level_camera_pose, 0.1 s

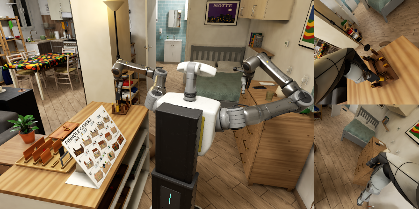R 606 482 1287, 0 100 0, 44 0 90, 104, tips 9 -10 133, 25 112 135, 7 113 135, -11 113 131. L -318 609 1546, -16 98 -15, -1 -16 -99, 0, tips 17 -44 134, 18 -57 136, 7 -48 68, -11 -47 60. Base. Camera 808, 0 42 91, 100 0 0
R651620572500600500544500590104t500500500i500500500m500500500r500500500 L420652637484598485499484401000t500500500i500500500m500500500r500500500 B500500500

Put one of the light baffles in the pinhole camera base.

R652620572 L423659643483598486493484402000t503469485i507532482r500501500
